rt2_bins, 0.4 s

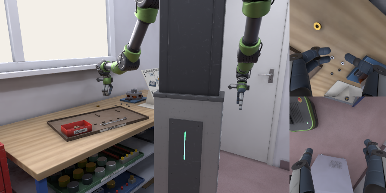R 600 -220 45, 0 0 -100, 100 0 0, 126, tips 0 -75 146, 12 74 147, -12 74 147. L 461 693 74, 1 1 -100, 99 11 1, 31, tips 0 24 129, 12 -24 130, -12 -24 131. Base. Camera -929 -129 436, 91 35 -23, 35 -94 -1

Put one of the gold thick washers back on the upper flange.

0 128 128 128 128 128 128 0 128 128 128 128 128 128 128 128 128 87 155 116 126 129 144 190 128 128 128 128 128 128 128 128 128 128 128 128
